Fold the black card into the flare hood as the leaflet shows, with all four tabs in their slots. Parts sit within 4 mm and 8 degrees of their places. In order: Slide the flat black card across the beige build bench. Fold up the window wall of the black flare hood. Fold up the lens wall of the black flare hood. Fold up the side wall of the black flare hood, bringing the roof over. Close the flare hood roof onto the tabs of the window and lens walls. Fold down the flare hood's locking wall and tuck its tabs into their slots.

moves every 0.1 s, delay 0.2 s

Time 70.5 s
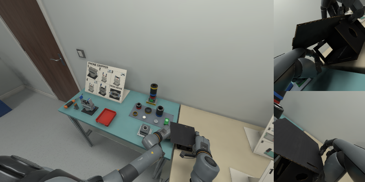C542 R584662318518593531548464580030t517514608i527579610m506544575r487540567e592611199 L558681342548581534434559453000t535423595i530390621m506460565r487463559e460624259

hold
hold
hold
Rt500500501i500497501
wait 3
Rt500500499 L500500499
Ri500498500
R500505499 Li500501499
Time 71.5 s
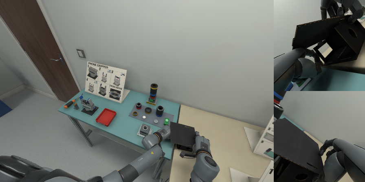C542 R584662318518593531548464580030t517514609i527578610m506544575r487540567e592611199 L558681341548581534434559453000t535423595i530390621m506460565r487463559e460624259

hold
hold
R500504499t500498502i500500503 Li500502500
hold
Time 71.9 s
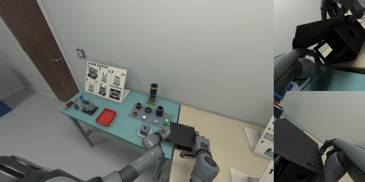C542 R584662318518593531548464580031t517514608i527578609m506544575r487540567e592611199 L558681341548581534434559453000t535423595i529391620m506460565r487463559e460624258

R501503498i500500503 Li500501501
Ri500501503
R501504499500500499500
R501505500502500498500
R501506500502500498500 Li500499500
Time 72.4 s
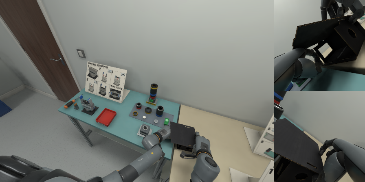C542 R584662318518593532548464580033t517512610i527579612m506544575r487540567e592611198 L558681341548581534434559453000t535423595i529392621m506460565r487463559e460624259

R501506500502500498500
Ri500501501 Li500499500
Li500498500
R501505500499500500500i500501501
